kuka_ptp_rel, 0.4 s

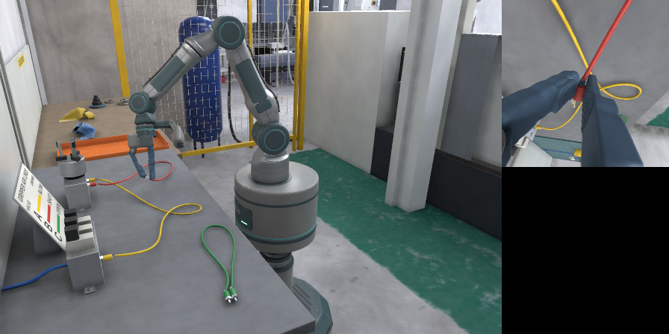R joints 15 16 116 31 51 -109, 500 -20 99, 11 38 -92, -96 28 0, 11. Torso joints 99. Base. Camera 768 1195 618, -44 -81 -38, -88 48 -1

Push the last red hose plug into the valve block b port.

PTP_REL {A1 -3.68, A2 -0.32, A3 3.68, A4 19.38, A5 -4.01, A6 -0.67}
GRIP(0.2)
